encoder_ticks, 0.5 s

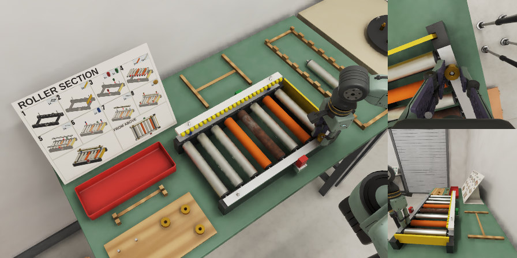R joints 102 106 -65 138 119 -94 150, 476 -132 941, 0 0 -100, -94 33 0, 26. Torso joints 616. Base. Camera 236 486 1815, 46 -29 -84, -55 -84 -2
3213,3252,1306,3624,3402,982,3753,26,616,0,0,2048

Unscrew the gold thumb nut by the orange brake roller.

3188,3190,1323,3627,3375,927,3131,16,619,0,0,2048
